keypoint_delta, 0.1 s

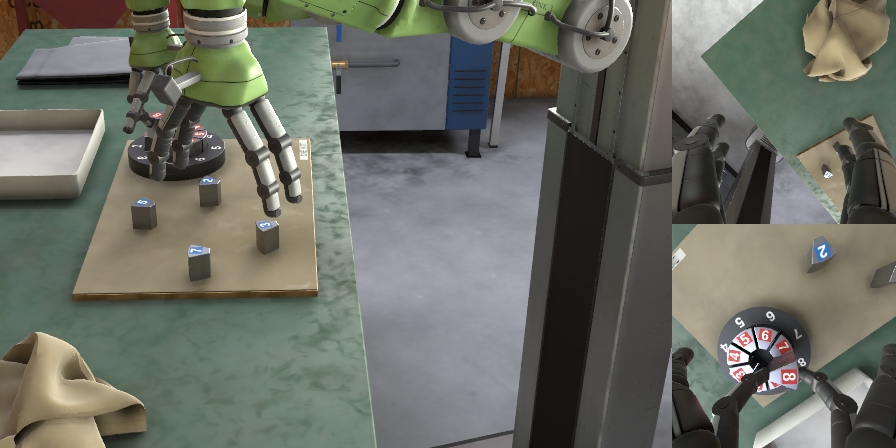R -283 626 1568, 9 99 -6, -57 0 -82, 126, tips 18 -98 131, 18 104 128, -18 23 147, -18 -23 147. L -113 438 922, 0 100 0, -84 0 54, 126, tips 18 74 147, 18 -74 147, -18 -74 147, -18 74 147. Base. Camera 739, 0 47 88, 100 -1 0

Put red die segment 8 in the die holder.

R494501504517499478474500515t500500500i500500500m500482494r500518494 L500500500500500500500500500
